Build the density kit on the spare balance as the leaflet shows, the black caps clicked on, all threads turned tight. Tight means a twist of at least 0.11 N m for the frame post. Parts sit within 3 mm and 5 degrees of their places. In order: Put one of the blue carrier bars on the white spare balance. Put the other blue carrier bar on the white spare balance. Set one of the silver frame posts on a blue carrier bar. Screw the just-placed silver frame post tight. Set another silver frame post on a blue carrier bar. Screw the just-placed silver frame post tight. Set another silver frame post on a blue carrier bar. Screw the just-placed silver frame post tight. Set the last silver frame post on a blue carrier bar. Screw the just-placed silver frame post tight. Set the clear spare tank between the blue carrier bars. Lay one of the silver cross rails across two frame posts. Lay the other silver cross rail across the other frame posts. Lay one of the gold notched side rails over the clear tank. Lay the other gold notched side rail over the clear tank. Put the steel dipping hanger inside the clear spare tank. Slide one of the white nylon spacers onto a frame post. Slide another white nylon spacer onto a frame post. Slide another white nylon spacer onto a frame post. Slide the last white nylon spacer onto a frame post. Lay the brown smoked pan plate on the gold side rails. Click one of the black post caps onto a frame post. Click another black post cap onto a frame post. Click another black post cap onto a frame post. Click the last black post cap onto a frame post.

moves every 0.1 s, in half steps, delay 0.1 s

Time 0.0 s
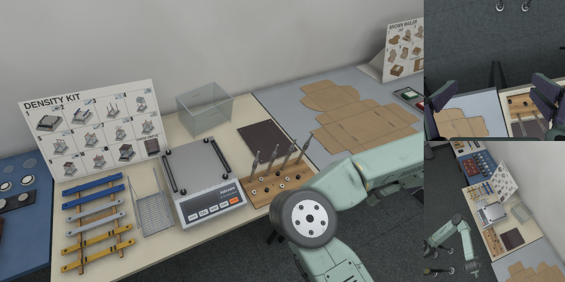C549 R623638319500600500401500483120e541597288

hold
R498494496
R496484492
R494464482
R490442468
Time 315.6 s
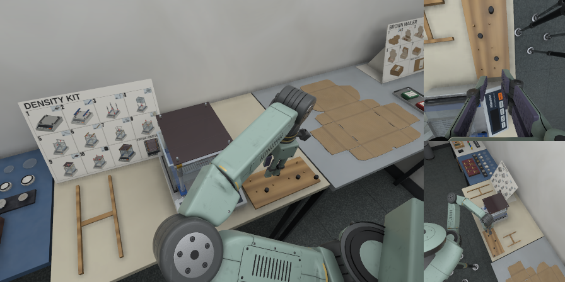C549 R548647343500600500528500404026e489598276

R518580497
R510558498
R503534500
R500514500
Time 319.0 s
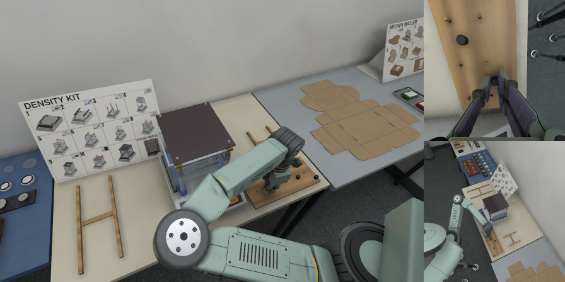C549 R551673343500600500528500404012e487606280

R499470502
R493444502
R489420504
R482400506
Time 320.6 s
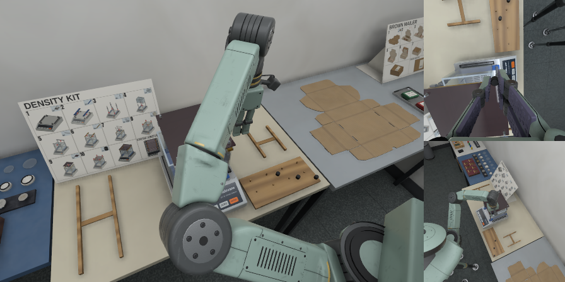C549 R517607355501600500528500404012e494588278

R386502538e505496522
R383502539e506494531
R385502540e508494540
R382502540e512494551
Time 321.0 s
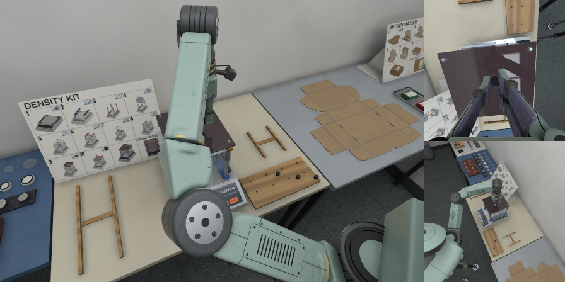C549 R492607363501600500528499404012e495587284

R385502540e519494562
R396502536e522496567
R413504530e525498567
R442508520
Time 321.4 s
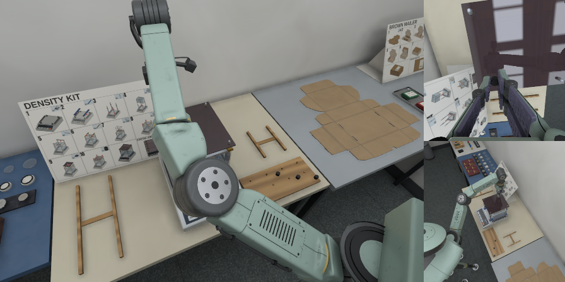C549 R466607372502600500528499404012e500587301

R468510510
R485508503
hold
hold
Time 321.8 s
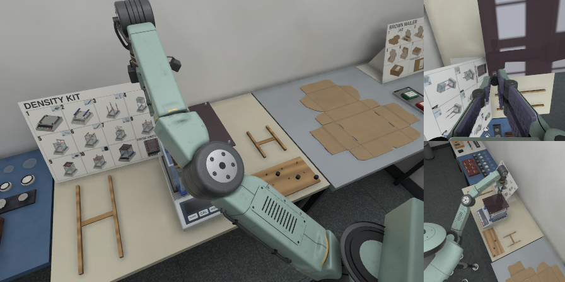C549 R460608374500600500528500404012e501587304

hold
R503502503
R506506502
R506506502
R507506501
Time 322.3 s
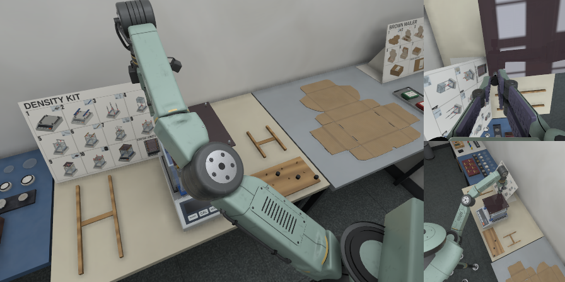C549 R461609375500600500528500404012e500587303

R504506501
R500506500
R498508499
R500508500
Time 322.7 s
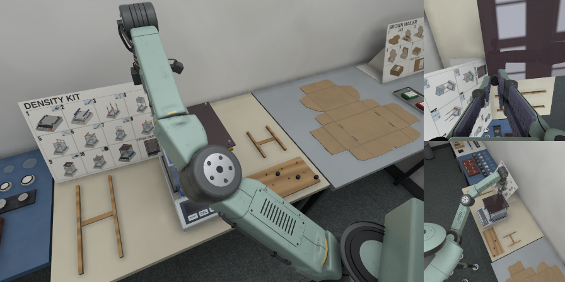C549 R461611375500600500528500404012e500588302

R500506500
R500506500
hold
hold
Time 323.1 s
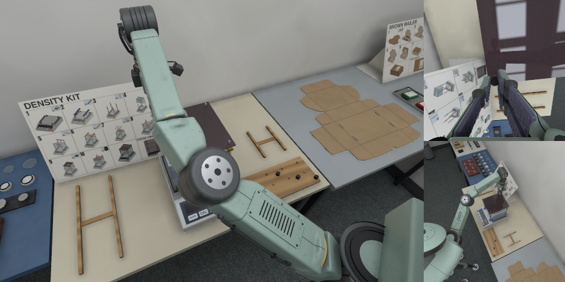C549 R461612375500600500528500404012e499589302

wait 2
R500502500
R500504500
R500506500
R500506500
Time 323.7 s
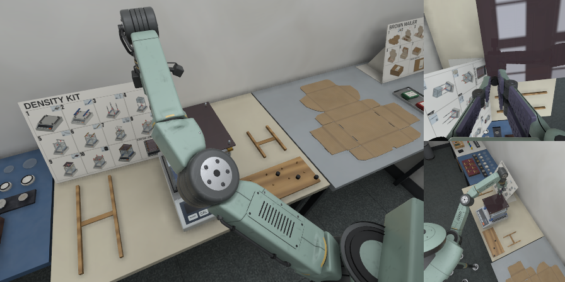C549 R461613375500600500528500404012e499589301

R500508500
R500510500
R499514502
R499518502
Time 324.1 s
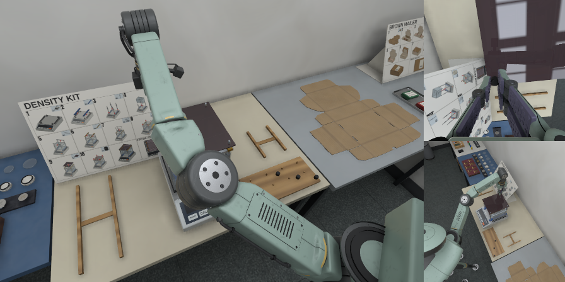C549 R461613375499600500528501404012e498589301

R499522502
R499522502
R499524502
R499526502
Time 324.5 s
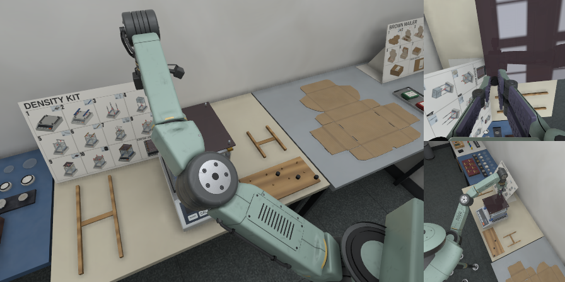C549 R461614374499600501528501404012e498589300

hold
hold
R499512502
R499498502
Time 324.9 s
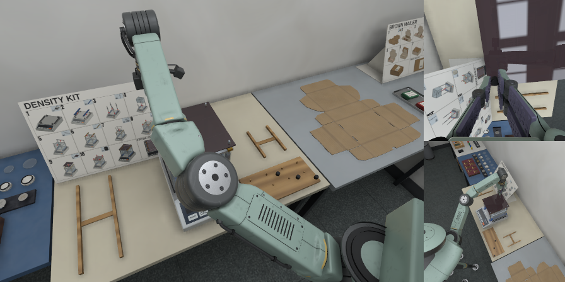C549 R461614375499600501528501404012e498589300

R499494502
hold
hold
R500500500500500500500
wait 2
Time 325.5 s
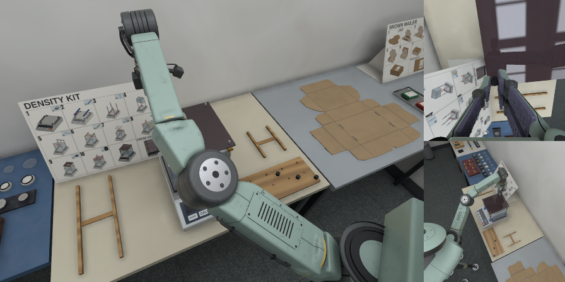C549 R461614375500600500528500404012e498589301

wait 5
R500500500500500500514
hold
hold
hold
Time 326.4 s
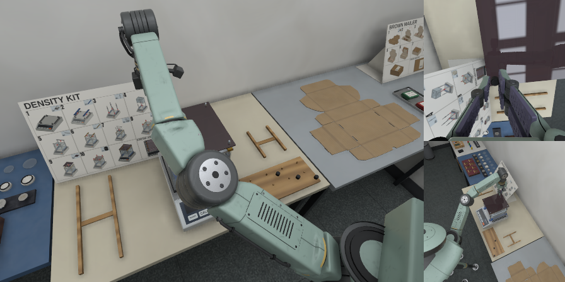C549 R461613375500600500528500404018e498589301

hold
R500492500
R500478500
R514472499
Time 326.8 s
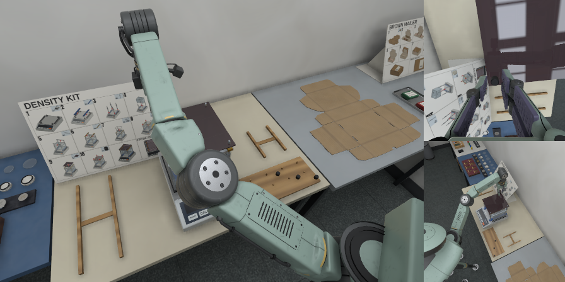C549 R461612375500600500528500404026e499588302

R535476495
R560484490
R585492487
R602498486
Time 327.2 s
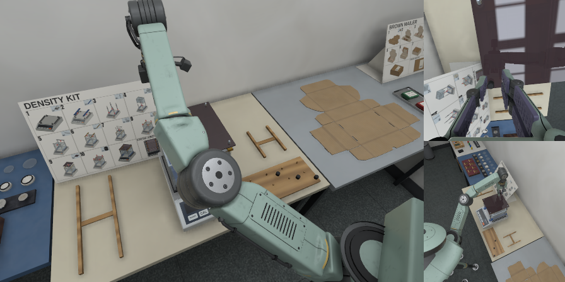C549 R471608373500600500528500404026e498586295

R612500483
R615500483
R615500483
R616502484
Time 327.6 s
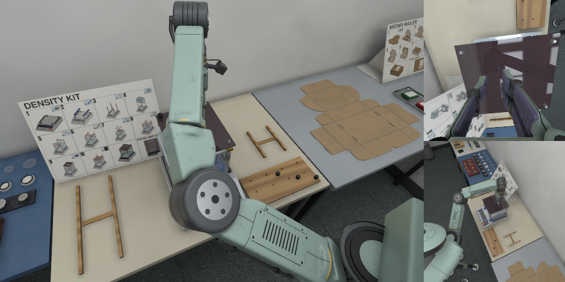C549 R495608370499600500528501404026e498583287

R618506483
R612518483
R611532485
R602548486e489522514
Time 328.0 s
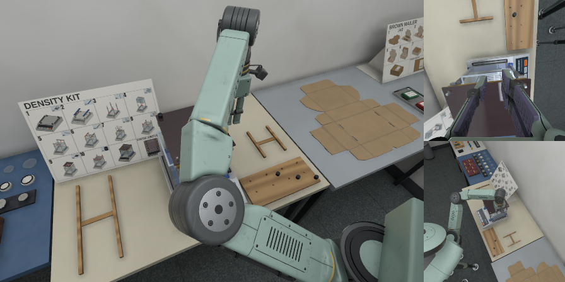C549 R520610366499600500528501404026e498581284

R597564486e484532520
R583578490e488528518
R576586490
R573594490e483546533
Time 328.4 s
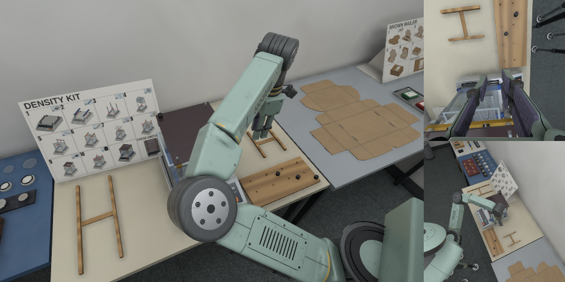C549 R538623363499600500528500404026e496586287

R567594491e484554541
R566594492e491542539
R567594491
R559588491
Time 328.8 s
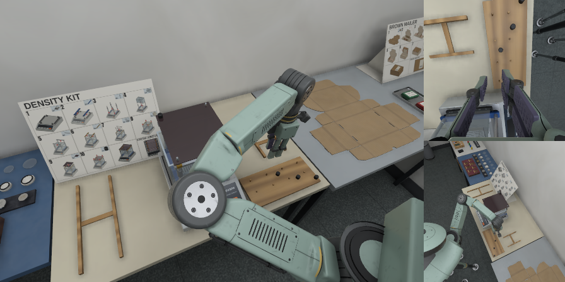C549 R553644361500600500528500404026e494595295

R545580493
R529564496
R515542497
R504520498500500500500
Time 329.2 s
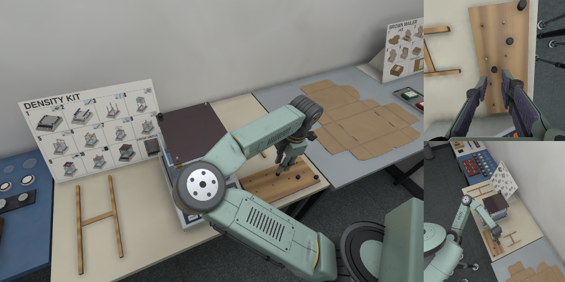C549 R564662360500600500528500404026e494600303

hold
R500502500
hold
hold
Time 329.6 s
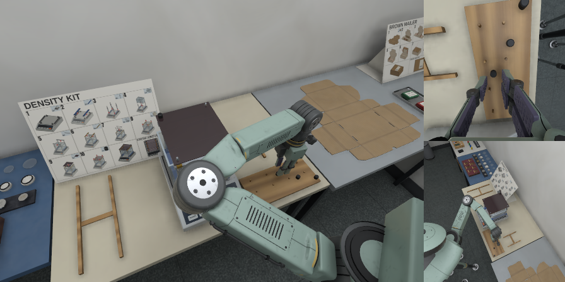C549 R564664360500600500528500404026e494600303

R500504503
R500514503
R500526503
R500536503
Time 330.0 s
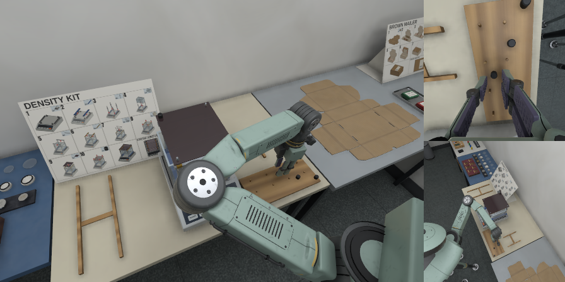C549 R564667360500600500528500404026e494601304

R500536503
R499524502
R498514499
hold
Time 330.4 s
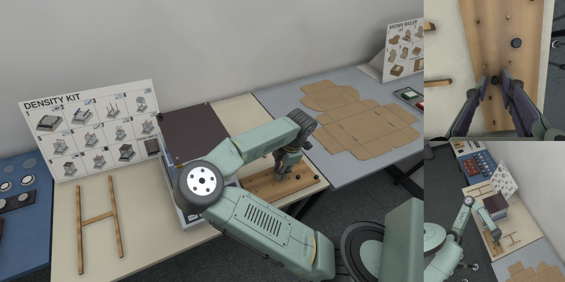C549 R564673360500600500528500404026e494603305

hold
R500500500501500498474
hold
hold
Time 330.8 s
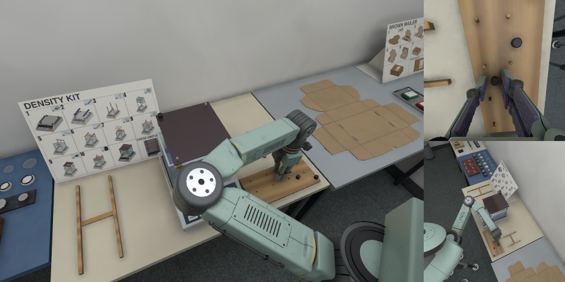C549 R564673360500600500528500404021e493604304

hold
hold
hold
hold
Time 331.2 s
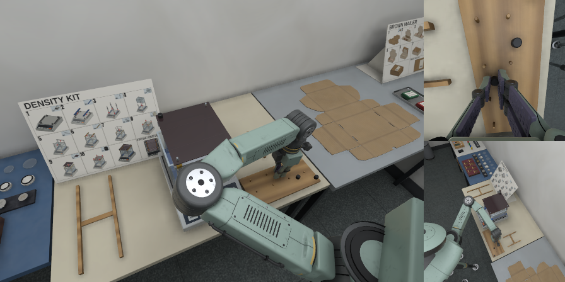C549 R564673360500600500528500404012e493604304

hold
hold
hold
R500488500
R500470500
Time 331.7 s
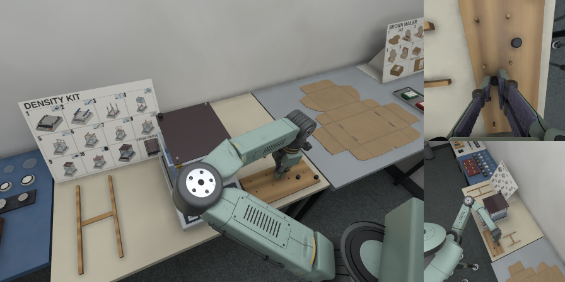C549 R564673360500600500528500404012e493604304

R490446497
R477426494
R463410488
R450398485
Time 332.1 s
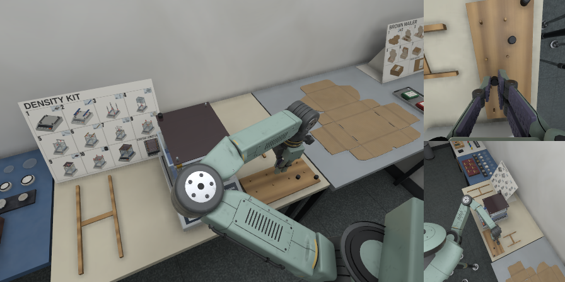C549 R561659359501600501528501404012e493598297

R444396483
R446400484
R446398484
R444396483
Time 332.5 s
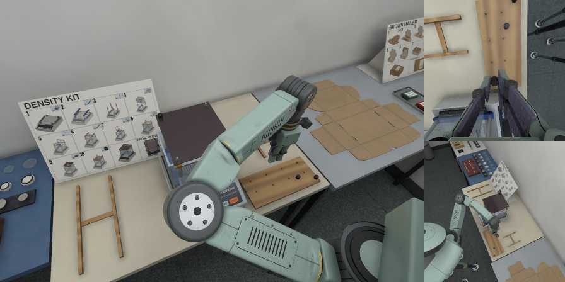C549 R551639356501600501528501404012e492594288

R436400481
R430410479
R417422476
R405436471
